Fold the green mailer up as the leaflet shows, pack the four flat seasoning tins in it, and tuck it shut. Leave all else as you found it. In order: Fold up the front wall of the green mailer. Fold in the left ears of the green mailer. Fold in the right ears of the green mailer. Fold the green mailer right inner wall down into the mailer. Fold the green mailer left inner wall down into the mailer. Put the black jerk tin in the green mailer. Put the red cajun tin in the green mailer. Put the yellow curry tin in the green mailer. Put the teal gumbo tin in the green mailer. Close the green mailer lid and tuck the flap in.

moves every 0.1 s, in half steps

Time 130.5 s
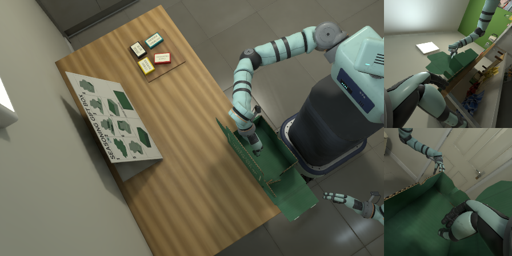C571 R536816334501600500548500412009t513528605i518549605m504551606e536792422 L610839286427565522562576482075t513504604i518417606m503417605e710846314

R503552500t501513495i499494497m500495498 L456502478e454512471
R502536501t500501500i500499500m500499500 L467476484498502499500
R502524504i500501501 L477456490
R499520504t500496501m500502501 L485440496498504499500
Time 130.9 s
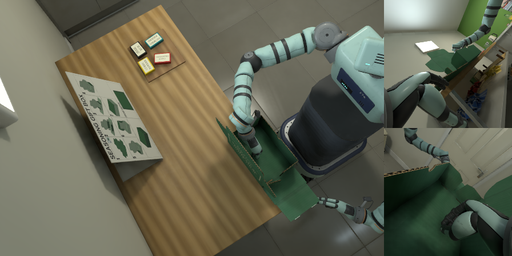C571 R537823334501600499548499412000t513536603i517545604m504546604e537797422 L602835282428565523563576481075t513504604i518417606m503417605e703846306

Rt501505498i500497499m500498500 L489430501
Rt502513494i500492496m500496498 L485426509500504497500
Rt502512495i500493497 L482426516500506497500
Rt502511496 L478430521498508499500
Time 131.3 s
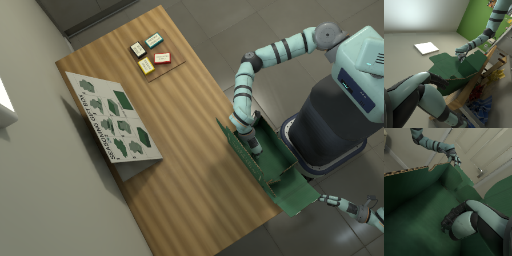C571 R537824333501600499548499412000t513538601i518544603m504544603e537797422 L600820283430567525563574478074t513504604i518417606m503418605e702839295

Rt502508497i499495499m500499500 L472432526498508499500m500498500
L466436530498510496500m500498500
Rt501506498i499496499 L462442529497514495500m500499500
Rt501505498i500497499 L454446532496518492500i500497499e443458443
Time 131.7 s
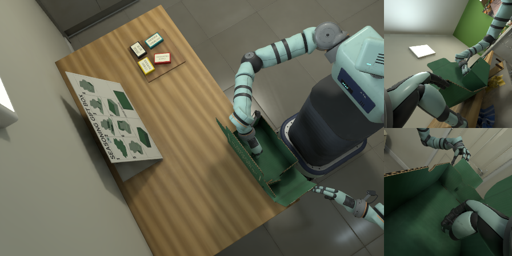C571 R537824333501600499548498412000t512538602i517543603m504544603e537797422 L593807289435570529564572471074t513504604i518420606m503416605e695830283

Rt501503499i500498499m500501500 L449450536495522491500i500496499m500501500
Rt501502500i500499500m500501501 L446456536495524491500i500495499
L446460539495524491500i500496499
Rt501504499i500497500 L445468543493524489500i500499500
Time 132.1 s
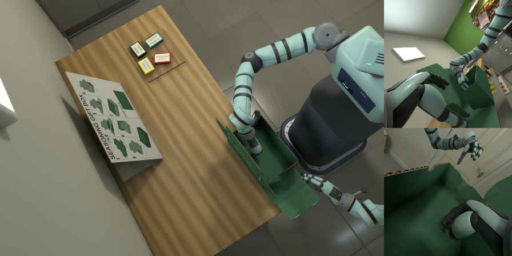C571 R537824333501600499548498412000t512538602i518544603m504544603e537797422 L583799296445575536563566459075t513504604i518416605m503417605e679819271

L444474548490522487500i500501500
Rt501502499i500498499 L446482546487522484500
Rt501501500i500499500 L448490543482522484500
Rt501499501i500500501m500502501 L449502542479520481500
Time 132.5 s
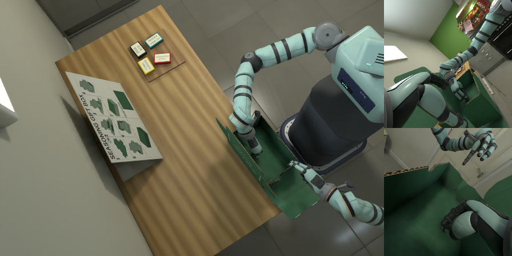C571 R537824333501600499548498412000t513538602i518544603m504544603e537797422 L571795307463585537560553440075t513504604i518417605m503417605e660808267

Rt501500501 L453516537478520480500
Rt501501500i500499500m500501501 L459526529476518479500
R498520506t501500500i499500500 L467534522473514479500
Rt501498501i500501501m500502501 L476538517472510481500
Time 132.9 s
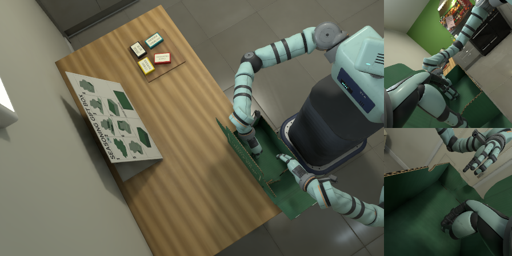C571 R537824333501600499548498412000t513538602i518544604m504545604e537797422 L563799312480594527558534426075t513504604i518417605m503417605e644799268

Rt501497501i500502501 L484538513472508481500
L493542505474504482500
Rt501496501 L501544498475500483500
L507542491483500486500
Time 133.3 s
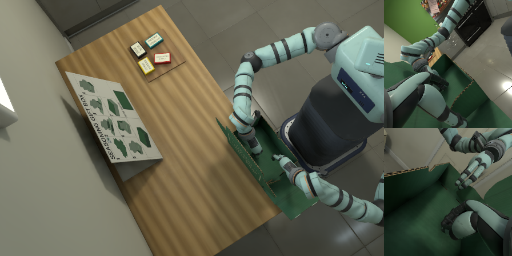C571 R537824333501600499548498412000t512537602i518544603m504545604e537797422 L562811313496600505558506419075t513504604i518417605m503417605e638795269

Rt501499501i500501501m500501501 L511536483487500490500
Rt501502500i500499500 L507520488
Rt501505499i500497499m500499500
Rt501504499i500498499m499500500
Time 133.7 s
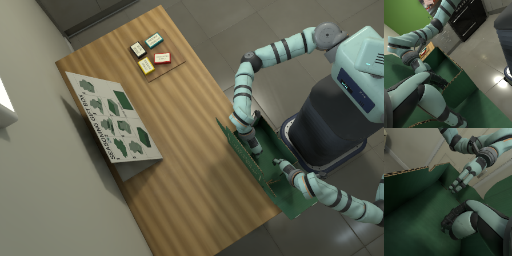C571 R537824333501600499548498412000t512537602i518544604m504545604e537797422 L564816311501600500558499419075t513504604i518417605m503417605e639795269

Rt501502500i500499500 L499498502
Rt501500500i500499500m500501500
Rt501499501i500500501m500502501
Rt501498501 L497500500
Rt501498501i500501501
Rt501497501
Rt501496501i500502501m500502501
Ri500503501
hold
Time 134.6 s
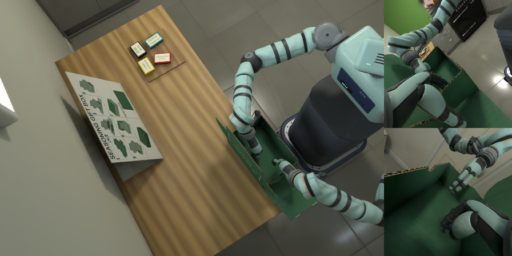C571 R537824333501600499548498412000t512537602i518544604m503545604e537797422 L563816311501600500558499419075t513504604i518417605m503417605e639796269

Rt501498501i500502501m500501501 L496500502499496502500t500495500i500506500m500505500
Rt501502500i500499500 L493502505496488505500
Rt501504499i500498499m500499500 L494502508495486506500i500505500m500505500
L496502505498492503500t500496500i500505500m500505500
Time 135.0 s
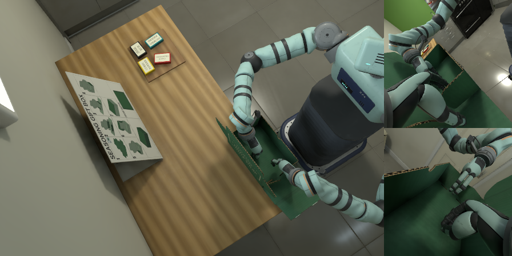C571 R537824333501600499548498412000t512537602i518544604m503545604e537797422 L563817311498600498563499422066t513500605i517422605m503421605e640796269

Rt501503499 Lt500495500i500505500m500505500
Rt501502500i500498500m500500501 Li500505500m500505500
Lt500496500i500505500m500505500
Lt500496500i500505500m500505500
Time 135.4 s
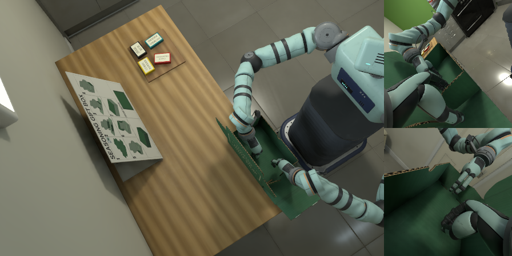C571 R537824333501600499548498412000t512538602i518544604m503545604e537797422 L562817311498600497564500423055t513495605i517428605m503428605e640796269

Rt501501500 L499498502t500496500i500505500m500505500
Rt501499500i499500500m500501500 Lt500496500i500505500m500505500
Rt501498501i500501501m500502501 Lt500496500i500505500m500505500
Rt501497501 Lt500496500i500505500m500505500
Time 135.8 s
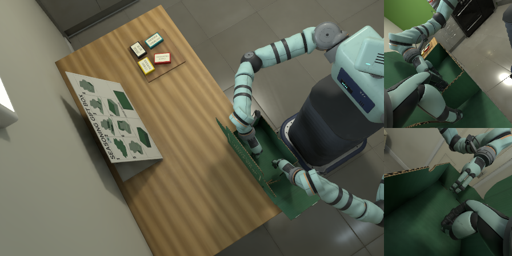C571 R537824333501600499548498412000t512537602i517544604m503545604e537797422 L562817311498600497564500423044t513491605i517434605m504434605e640796269

Rt501498501 L500502500498500499500t500496500i500505500m500505500
L500506500497500498500t500496500i500505500m500505500
Rt501497501i500502501 L500508500497500498500t500496500i500505500m500505500
L498508499497500498500t500495500i500505500m500505500
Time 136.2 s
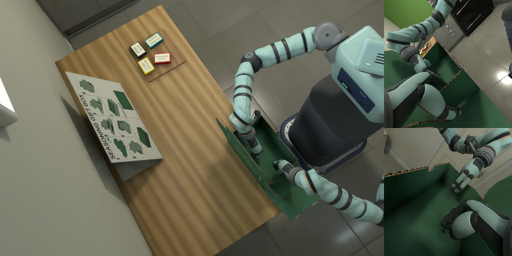C571 R537824333501600499548498412000t512537602i518544604m503545604e537797422 L563818311499600496564498423034t513486605i517440605m504440605e640796269

Ri500503501 L500506500497500498500t500495500i500505500m500505500
L499502502t500495500i500505500m500505500
Rt501498501i500502501 Lt500495500i500505500m500505500
Rt501500501i500500501m500501501 Lt500495500i500505500m500505500
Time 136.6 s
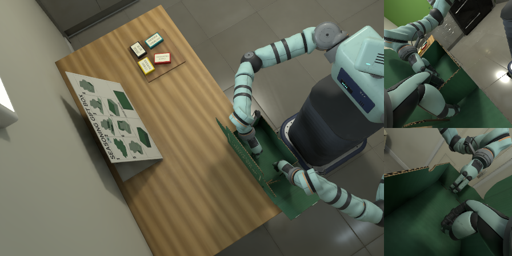C571 R537824333501600499548498412000t512537602i518544604m503545604e537797422 L563819311500600494564496423024t513481605i517446605m504445605e640796269

Rt501502500i500499500 Lt500495500i500505500m500505500
Lt500495500i500505500m500505500
Rt501499500i500501500 Lt500495500i500505500m500505500
Rt501498501i500501501 L498500503t500495500i500506500m500505500
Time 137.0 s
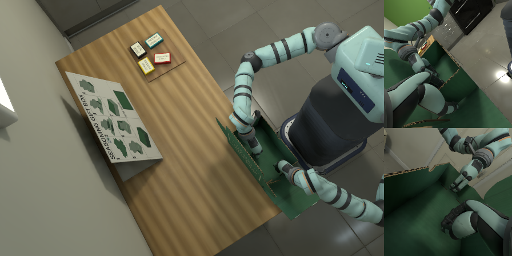C571 R537824333501600499548498412000t512538602i518544604m503545604e537797422 L563819311500600494564496423012t513476605i517451606m504451605e640796269

Rt501497501i500502501m500502501 L496500505t500494500i500506500m500506500
Rt501498501i500501501m500501501 Lt500494500m500505500
L498498503t500494500
Lt500494498i500505498m500502498
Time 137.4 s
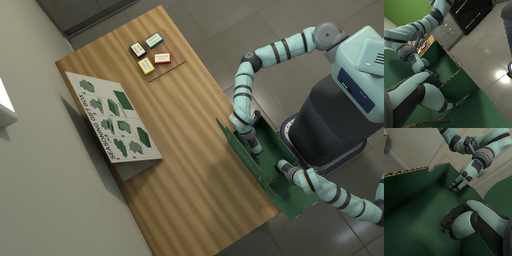C571 R537824333501600499548498412000t512537602i518544604m503545604e537797422 L562819311500600494564496423002t513471605i517457606m504456606e639796269

Ri500502501m500502501 Lt502478490i499514493m500508495
Rt501497501 Lt505465480i498523487m501513492
Lt506461474i497525484m501515491
hold
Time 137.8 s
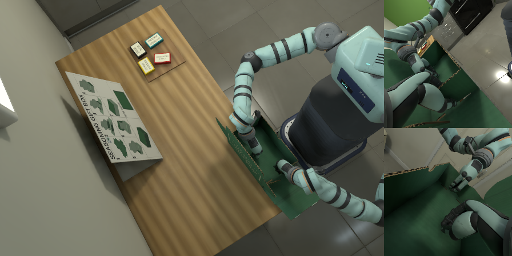C571 R537824333501600499548498412000t512537602i518544604m504545604e537797422 L562820312500600494564496423000t512468604i517460605m503457605e639797269

Rt501499501i500501501 Li497526484m502515491
Rt501500501m500501501 Lt507462475i497526483
hold
Rt501499501 L497500500
Rt501498501 L499502502
Rt501497501i500502501m500502501 L498506503
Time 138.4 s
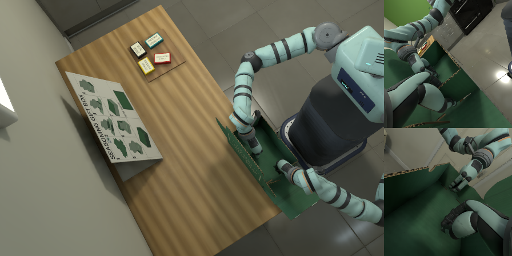C571 R537824333501600499548498412000t512538603i518544604m504545604e537797422 L562820312499600495564496423000t512468604i517460605m503457605e639797269

Rt501496501 L499508502
Ri500503501 L500508500
Rt501495502 L500510500502500501500e502518504
L500510500
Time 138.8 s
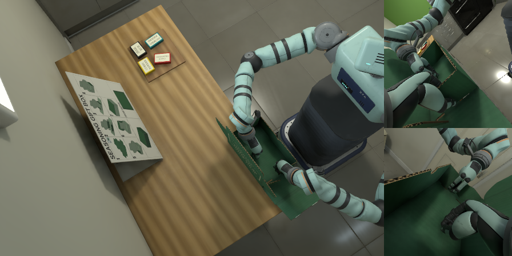C571 R537824333501600499548498412000t512537602i517544604m504545604e537797422 L562821311499600495564497423000t512468604i517460605m503457605e640798269

Rt501497501i500502501 L503510500504500501500
hold
Rt501496501i500502501 L502508501502500501500
Rt501497501
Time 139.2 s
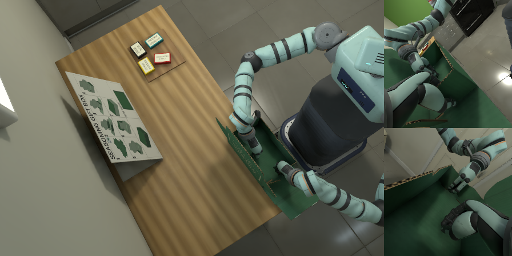C571 R537824333501600499548498412000t512537602i517544604m504545604e537797422 L562821311498600497564499423000t512468604i517460605m503457605e641800269

Rt501499501i500501501m500501501 L502508501
Rt501501500i500499500
Rt501502500
Rt501500500
Rt501499501i500501501
Rt501498501
Lt509462474
Rt501497501i500502501m500502501
R498512503t501495501i500504501m500503501 L502508501t508465479i497523486m502513492
R498494503t501485503i500514503m500513503 L503506500t507472485i498518490m502511494
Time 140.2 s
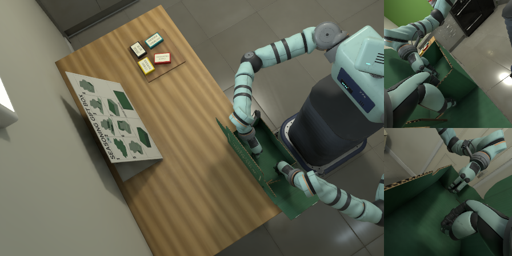C571 R537823334501600499548499412000t512535603i518544604m504546604e537797422 L562821311497600497564500424000t512468604i518460605m503457605e641800269

R499468502502504501500t501473503i501525502m500524502 L504504498t506478491i498513494m501508496
R501438498498510499500t500470501i500529500m500527500 Lt505482493i499511495m502507497
R505420494494516498500i500521499m500520499 Lt504484494i499509496m503506497
R507414485492522497500t500488499 Lt503486495i499507497m502505497
